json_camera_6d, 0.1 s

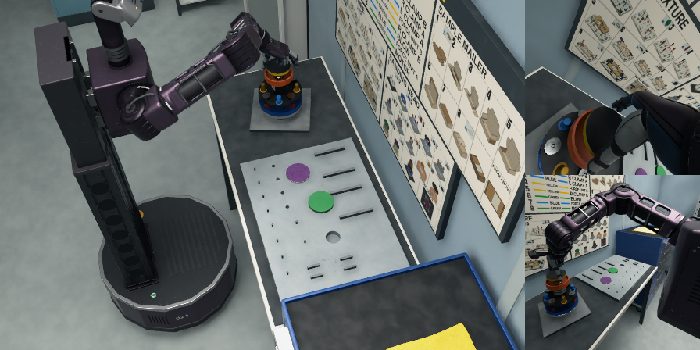R 54 -346 2022, 7 62 78, 100 -6 -4, 81, tips 13 -10 103, 20 89 104, 6 90 105, -8 34 55, -18 33 50. Base. Camera 1577, -7 -62 -78
{"arm": {"position": [0.054, -0.346, 2.022], "rotation": [-0.019, -0.781, 0.624, 0.997, -0.058, -0.042], "gripper": 0.081, "thumb": [0.013, -0.010, 0.103], "index": [0.020, 0.089, 0.104], "middle": [0.006, 0.090, 0.105], "ring": [-0.008, 0.034, 0.055], "little": [-0.018, 0.033, 0.050]}, "base": [0.000, 0.000, 0.000]}

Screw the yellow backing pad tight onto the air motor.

{"arm": {"position": [0.053, -0.346, 2.023], "rotation": [-0.407, -0.697, 0.590, 0.911, -0.358, 0.205], "gripper": 0.081, "thumb": [0.013, -0.010, 0.104], "index": [0.020, 0.089, 0.105], "middle": [0.006, 0.090, 0.105], "ring": [-0.008, 0.034, 0.055], "little": [-0.018, 0.033, 0.050]}, "base": [0.000, 0.000, 0.000]}
